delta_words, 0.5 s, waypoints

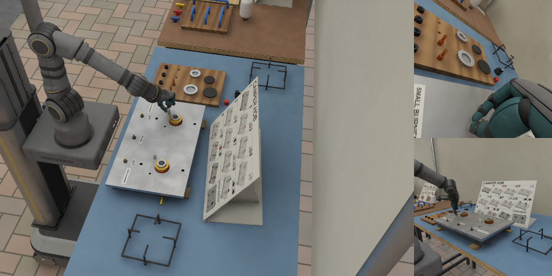R -112 1164 1146, 6 100 0, 81 -5 59, 0, tips 12 31 104, 16 41 103, 5 38 53. Base. Camera 1229, 2 76 65, 100 -3 0

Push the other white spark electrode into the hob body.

R right 1 up 1 tipaway 0 open 1t503514494i500491495m500500500 B500500500
